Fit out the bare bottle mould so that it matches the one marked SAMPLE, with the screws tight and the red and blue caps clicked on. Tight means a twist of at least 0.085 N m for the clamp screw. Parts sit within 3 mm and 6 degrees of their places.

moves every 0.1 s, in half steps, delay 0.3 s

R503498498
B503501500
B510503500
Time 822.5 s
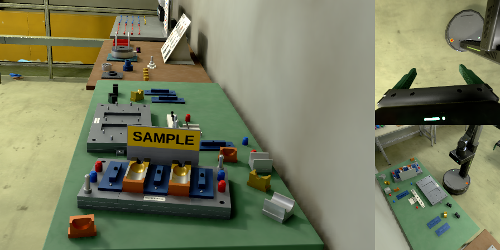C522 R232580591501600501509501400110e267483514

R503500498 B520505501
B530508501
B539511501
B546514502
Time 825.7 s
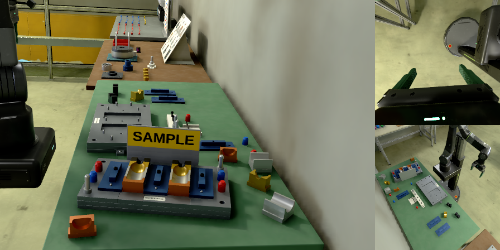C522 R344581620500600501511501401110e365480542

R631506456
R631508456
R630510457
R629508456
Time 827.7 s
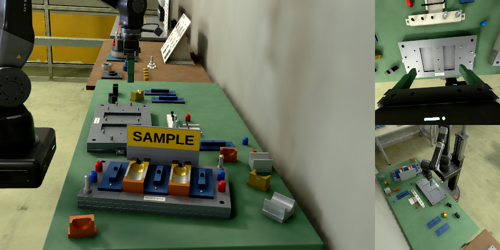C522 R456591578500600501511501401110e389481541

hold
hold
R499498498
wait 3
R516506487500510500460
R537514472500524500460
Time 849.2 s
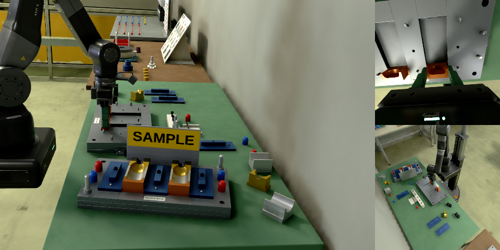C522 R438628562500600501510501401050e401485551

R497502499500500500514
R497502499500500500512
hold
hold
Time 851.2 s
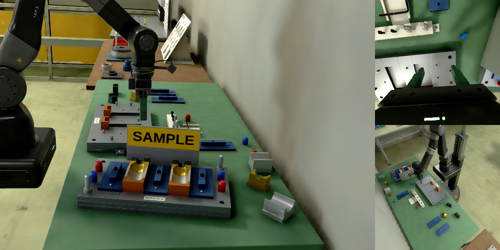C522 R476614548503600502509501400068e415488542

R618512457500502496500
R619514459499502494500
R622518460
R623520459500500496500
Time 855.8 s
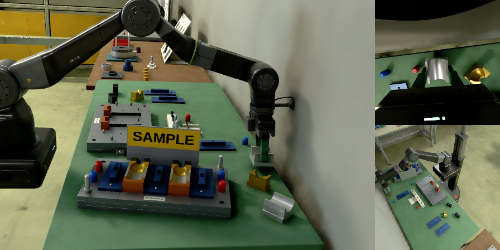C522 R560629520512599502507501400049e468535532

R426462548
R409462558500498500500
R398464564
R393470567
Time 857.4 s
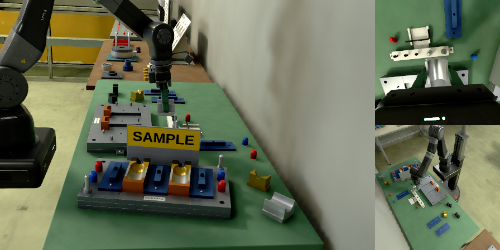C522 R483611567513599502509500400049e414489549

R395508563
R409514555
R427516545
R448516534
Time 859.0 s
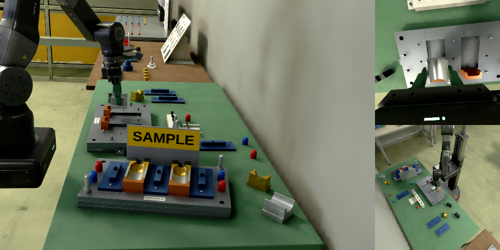C522 R444616590512599502510501401049e394485556

R499512498502498499500
R500528500
R500530500
R500524500
R499518498
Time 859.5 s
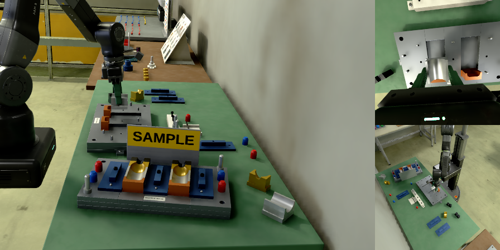C522 R444617590512599503511501401049e394485556

R499514498
R499512498
R499512498
R497512499
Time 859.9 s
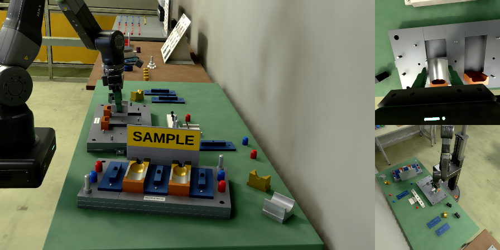C522 R445623590513599503511501401049e398487561

R496510497
R496508497
R497506499
R497502499
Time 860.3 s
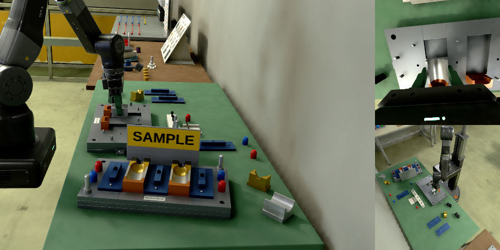C522 R445627590512599503511501401049e400489564

hold
hold
R499502498500500500514
R499502498500500500512
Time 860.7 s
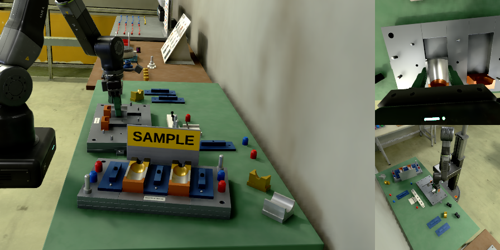C522 R444628590512599502511501401049e400489565

hold
hold
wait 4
R499488498502500499506
R499468498
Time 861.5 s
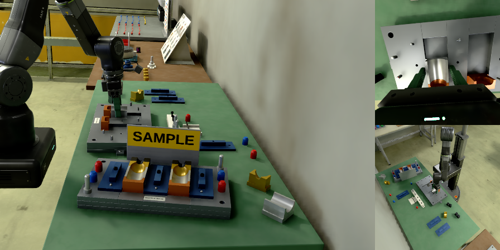C522 R444628590512599502511501401061e401489565

R506444490500502500500
R520426478500504500500
R536424454500508500500
R557434429499512498500
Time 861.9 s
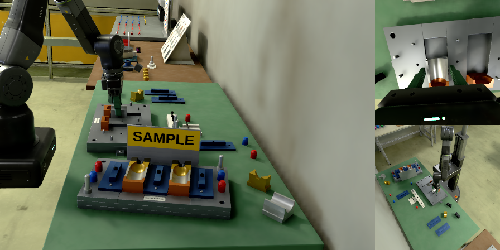C522 R444625590513599503511501401061e399488563

R573448413499516498500
R582460409499518498500
R585468407498518497500
R587472406498518497500
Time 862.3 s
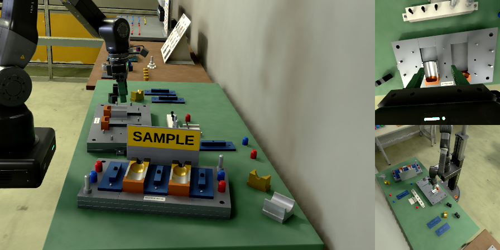C522 R452610581513599502506501400067e393483549

R587476406498518497500
R587482406498518497500
R585488407498518497500
R583490406498518497500
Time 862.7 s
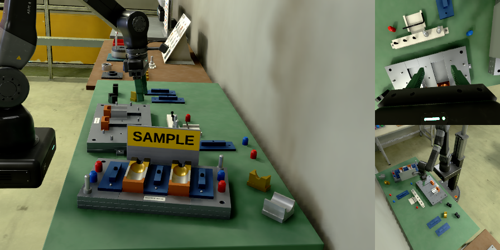C522 R470603562515599500492502400067e397482542

R582490404498518497500
R581494400498518497500
R584502400498518497500
R586506404498518497500
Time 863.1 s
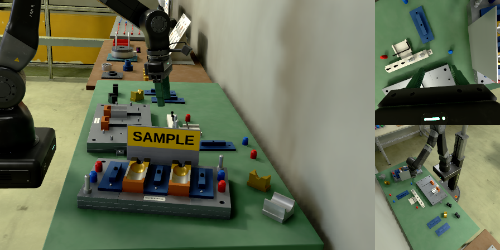C522 R488599542516599498479502402067e407485538

R587510406498518497500
R587512406498520497500
R586514404498518497500
R585518402498518497500
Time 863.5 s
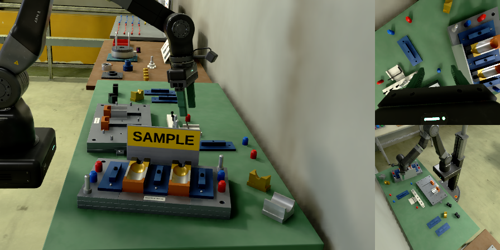C522 R506599522518598496467502406067e420490532

R582522401496518497500
R584524400496518497500
R585530402497518495500
R584538405498518497500
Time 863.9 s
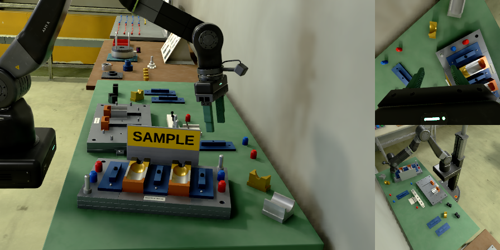C522 R527602499518598492453502412067e441502523

R579546412498516497500
R572556416498514497500
R561560425498514497500
R550558438498512497500
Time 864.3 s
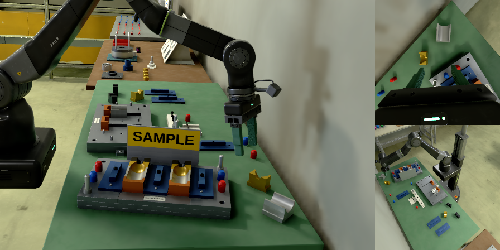C522 R543608480518598489443501418067e453515515

R537548456496508497500
R525534475
R512520489499504498500
R503508496
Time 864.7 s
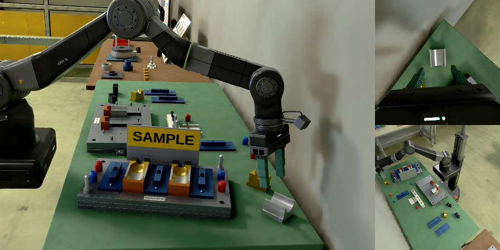C522 R557620464518597486435501424067e466535507

hold
hold
hold
hold
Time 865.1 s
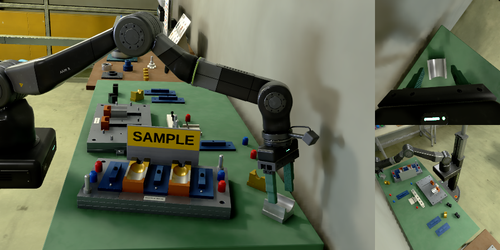C522 R561626460518597485433501426067e469543505

R497498504
R497496506
hold
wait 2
R498514501500498500500
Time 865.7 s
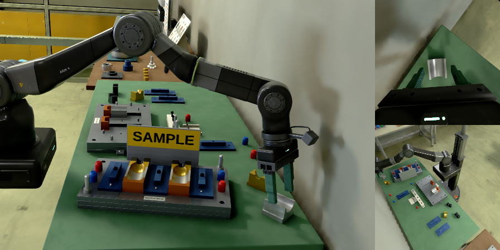C522 R561626461519597485433501426067e469542505

R499532503
R497536504
R497526504
R497512502
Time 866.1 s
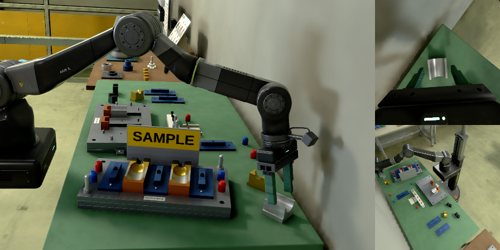C522 R561628461519597485433501425067e469543505

hold
hold
R497498502499498498460
R497498502500498500460
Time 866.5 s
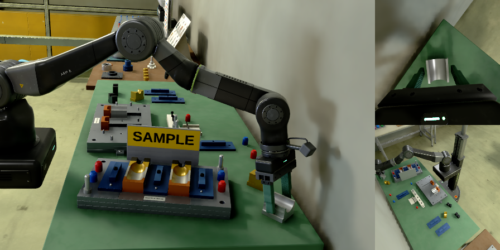C522 R561633461519597485433501425067e471545505

R498496501500500500460
hold
R498498501500500500460
R497498502498500501490
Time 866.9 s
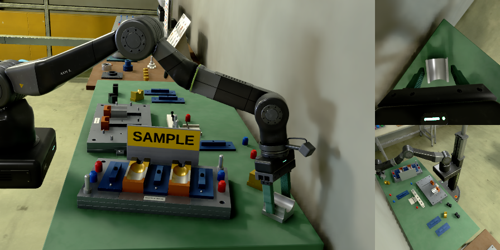C522 R560633461519597485434501425067e470545505

R497496502498500501490
R497488504500500500490
R497478504
R499472503
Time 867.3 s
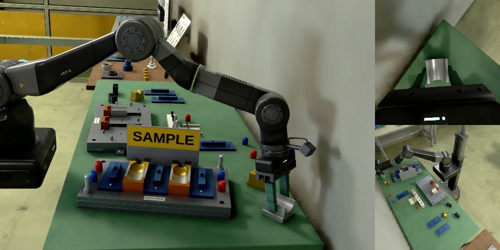C522 R560633461519597484434501425049e471545505

R498474501
R498482501
hold
hold
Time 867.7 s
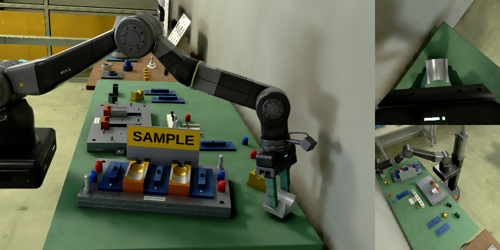C522 R561629461519597485434501425049e470543505

hold
R495476503
R490450506
R477424520499496498500
R462414535500492500500
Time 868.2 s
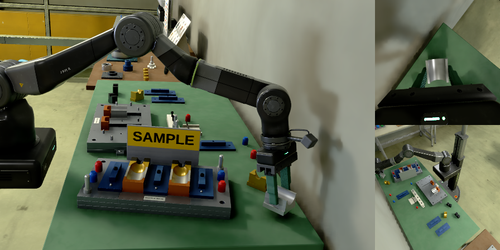C522 R560628461519597485434501425049e470543505

R442412553500488500500
R425420567500484500500
R412434581500482500500
R406448587501482502500
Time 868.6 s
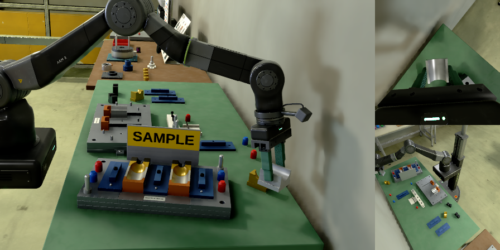C522 R555613466520597485437501422049e464531508

R406462589501480502500
R403472589501480502500
R403480589501480502500
R405484588500480500500
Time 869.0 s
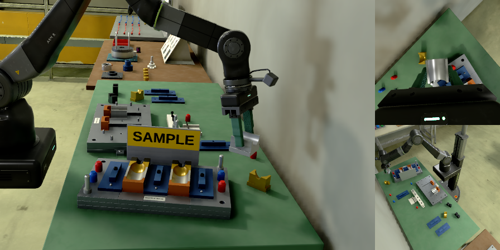C522 R536600483522597488448501415049e447508516

R406488589500478500500
R402492591501478502500
R401498590501480502500
R404504590501480502500
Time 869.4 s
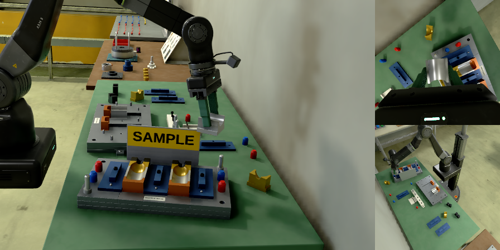C522 R516596501523597492461501408049e428494524

R404510590500478500500
R405514588500478500500
R405516588501480502500
R406518589501480502500
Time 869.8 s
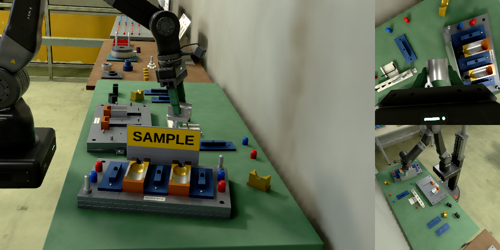C522 R493597523524597496478501402049e406484532

R403524589501480502500
R403530589501480502500
R405536585503480501500
R411540579503480501500
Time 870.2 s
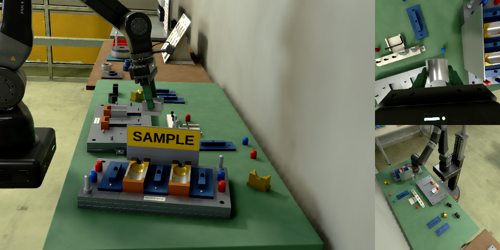C522 R475601539524597498491501400049e396481534

R423542568501484502500
R439540555501488502500
R460536539501492502500
R479530523502494499500
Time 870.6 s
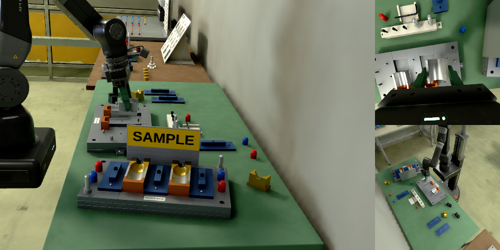C522 R455609556524597502506501400049e388480536

R492518511
hold
hold
hold
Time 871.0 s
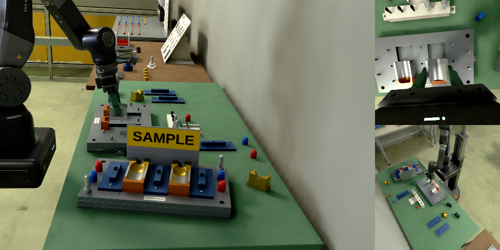C522 R448616563524597504511501401049e390481542

hold
hold
R501500497
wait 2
R499498498
hold
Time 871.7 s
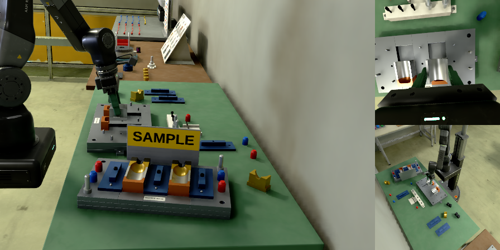C522 R448616563524597504511502401049e391481543

R499500498
R501510497
R501522497
R502528499
R500526500
R500518500
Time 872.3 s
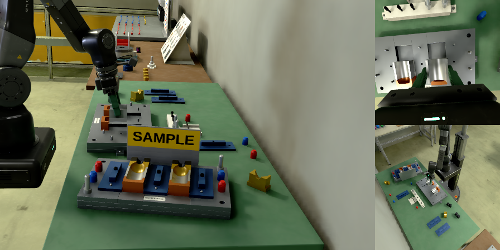C522 R448618563524597504511502401049e392482544

R499514498500500500500
R496512497
R496512497
R497510499
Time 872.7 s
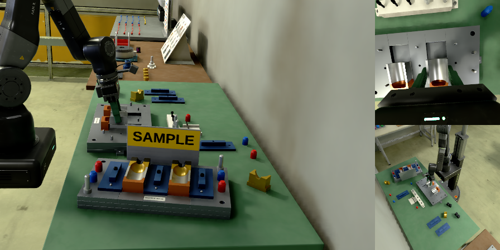C522 R448624563524597504511501401049e399484549

R496510500
R496510500
R496508500
hold
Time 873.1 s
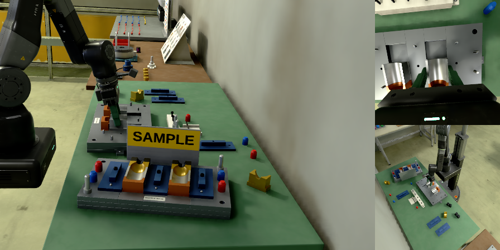C522 R448626563524597504511501401049e401485551

R497502499
hold
hold
R497502499500500500514
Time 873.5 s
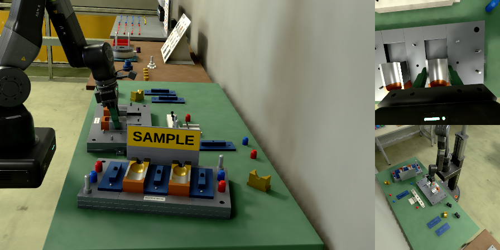C522 R447628563524597504511501401049e403486552

R497502499500500500512
hold
hold
R501490497500500500506
R503468496
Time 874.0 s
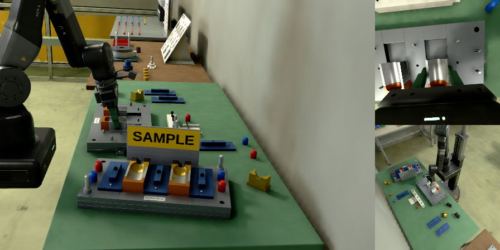C522 R447628563524597504511501401060e403486552

R501448506500502500500
R500436525499506503500
R502440556498512505500
R506464593499520507500
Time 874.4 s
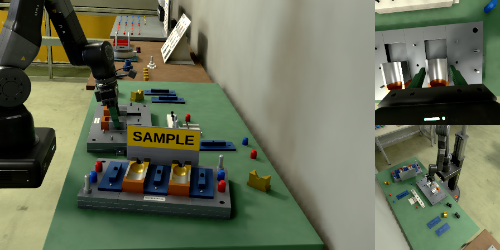C522 R447625563524597504511501401061e400484550

R506488618500526509500
R507502627500528509500
R505508628500526509500
R504514626503526510500
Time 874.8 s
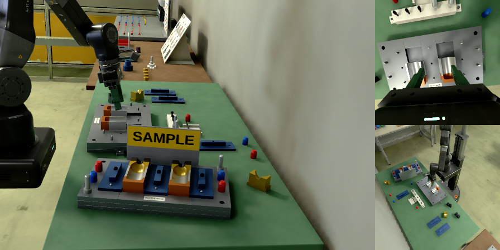C522 R448614574521598502502501400067e391482547

R507518627503528510500
R507518624503528510500
R509520623505526509500
R510520620504526507500
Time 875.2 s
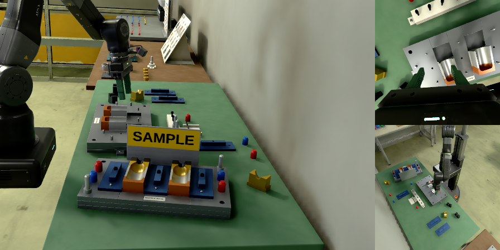C522 R449615602515599498482501402067e396488563

R508520621504526507500
R507520624507526508500
R507520615506524506500
R506520597506520506500
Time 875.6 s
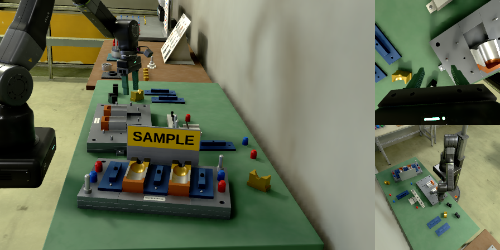C522 R450620629508600497462500407067e402498581

R502518574505516504500
R503514551504510503500
R502508529503506501500
R501502511
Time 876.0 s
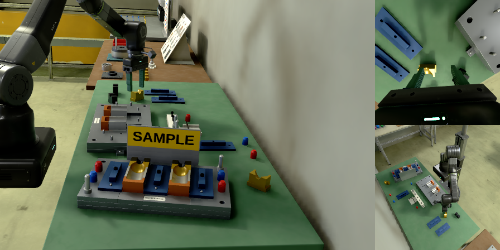C522 R452624654502600499446500416067e406510596

hold
hold
hold
hold
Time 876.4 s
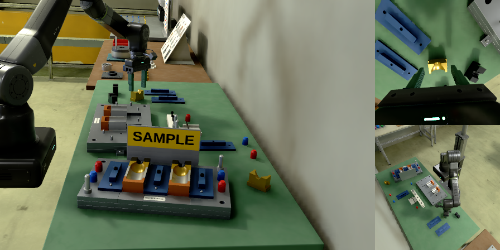C522 R452627662501600500442501419067e407515601

R498496497
hold
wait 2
R497516499
R497532499
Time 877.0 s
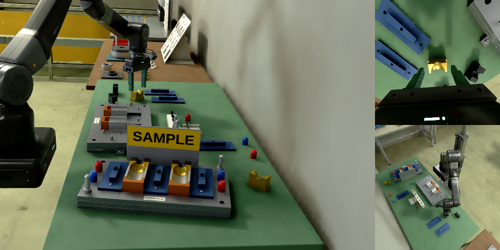C522 R452626662501600500442501419067e407515600

R498534501
R500526500500498500500
R499514498
R499504498
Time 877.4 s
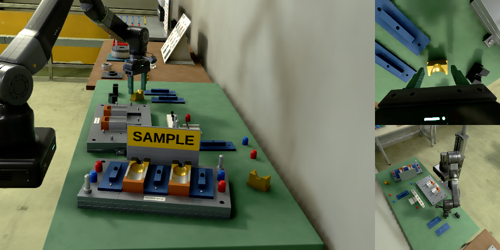C522 R452632662501600500442501419067e408518603

hold
R499498498500500500460
R499498498500500500460
R499498498500500500460
R499498498500500500460
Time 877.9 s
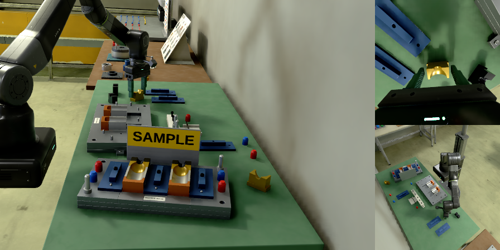C522 R452634662501600500443501418067e408519603

R499498498500500500490
R499498498500500500490
R499492498500500500490
R498482497
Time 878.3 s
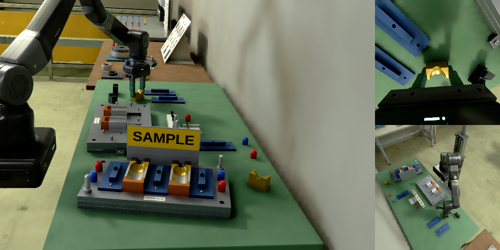C522 R452634662501600500443500418050e408519604

R498474497
R498470497
R498474497
hold
hold
